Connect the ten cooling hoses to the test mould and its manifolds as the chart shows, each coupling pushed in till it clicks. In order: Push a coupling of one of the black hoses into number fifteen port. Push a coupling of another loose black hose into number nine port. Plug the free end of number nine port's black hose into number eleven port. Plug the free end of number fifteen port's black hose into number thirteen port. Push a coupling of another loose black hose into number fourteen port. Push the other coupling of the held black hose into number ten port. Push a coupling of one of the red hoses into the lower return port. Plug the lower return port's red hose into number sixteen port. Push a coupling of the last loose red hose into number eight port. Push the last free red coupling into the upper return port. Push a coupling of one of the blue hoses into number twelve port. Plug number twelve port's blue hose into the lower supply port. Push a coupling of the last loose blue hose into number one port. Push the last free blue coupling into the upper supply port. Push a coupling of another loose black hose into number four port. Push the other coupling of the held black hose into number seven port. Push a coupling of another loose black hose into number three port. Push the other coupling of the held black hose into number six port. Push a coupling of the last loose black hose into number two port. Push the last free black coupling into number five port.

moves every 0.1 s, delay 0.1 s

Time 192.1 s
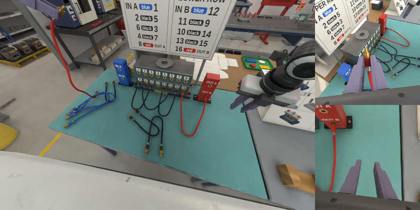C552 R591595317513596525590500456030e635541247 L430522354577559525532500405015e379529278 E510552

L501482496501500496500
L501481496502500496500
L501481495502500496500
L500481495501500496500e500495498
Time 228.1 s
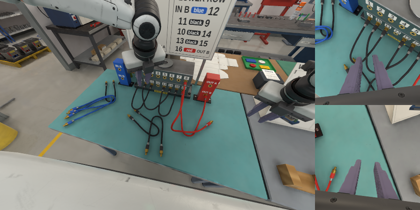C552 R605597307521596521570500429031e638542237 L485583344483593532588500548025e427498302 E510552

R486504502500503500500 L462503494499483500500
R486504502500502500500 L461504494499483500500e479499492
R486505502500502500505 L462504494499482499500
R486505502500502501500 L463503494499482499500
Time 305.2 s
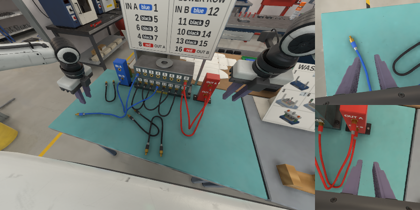C552 R580585324508596527596500472025e629538257 L410608339470595505517500599034e381529281 E510552

L480510488500483500500
L481513489500485500500
L483517491500488500503
L486520494500492500500
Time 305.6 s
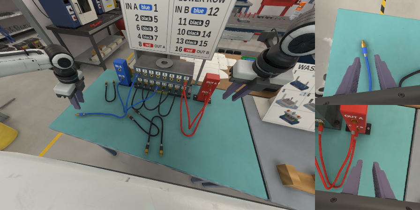C552 R580585324508596527596500472025e629538257 L402614334469595498494500600034e378532277 E510552

L489521497500496501500
L493516499
L497510499500500500495
L499505500
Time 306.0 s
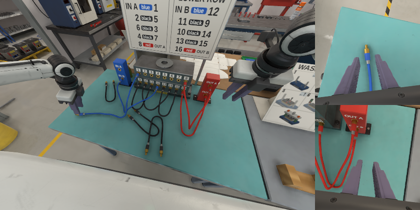C552 R580585324508596527596500472025e629538257 L399621333469595497490500599037e378534277 E510552

L499501500
hold
hold
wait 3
L500502500
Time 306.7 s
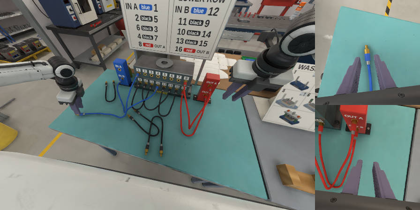C552 R580585324508596527596500472025e629538257 L399621333469595497490500600032e378534277 E510552

L499505500
L497510500500501500500
L496514500
L495516500500501500500e501500501
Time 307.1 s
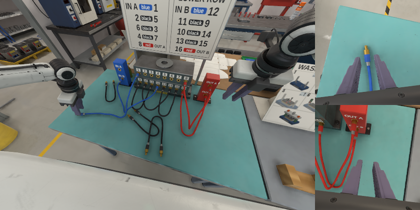C552 R580585324508596527596500472025e629538257 L397625333469595497491500600032e378535277 E510552

L496514500
L498510500500501500500
L498507499
L499504500
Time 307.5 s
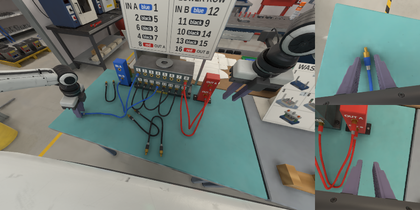C552 R580585324508596527596500472025e629538257 L396630333469595497492500600032e379535278 E510552

L499503500
L499503500
L499503499
hold
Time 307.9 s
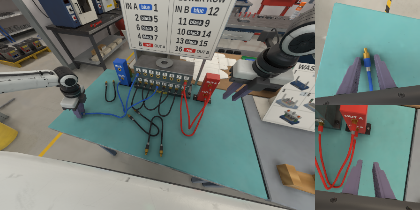C552 R580585324508596527596500472025e629538257 L396631333469595498492500600032e379536278 E510552

hold
hold
L499501499500500500468
hold
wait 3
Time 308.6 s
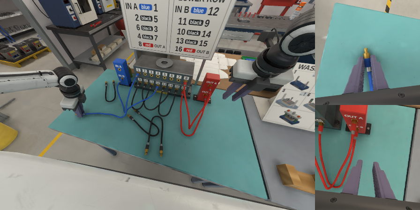C552 R580585324508596527596500472025e629538257 L396631333469595498492500600015e378536278 E510552

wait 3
L500498501500501500500
L501494502500503500500
L503487504500505499500
L504481506500507500500
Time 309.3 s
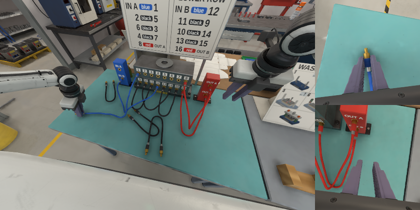C552 R580585324508596527596500472025e629538257 L396629334469595499495500600015e378535277 E510552

L506478508500510500500
L507478511499513500500
L509481513499515500500
L511485514500517500500
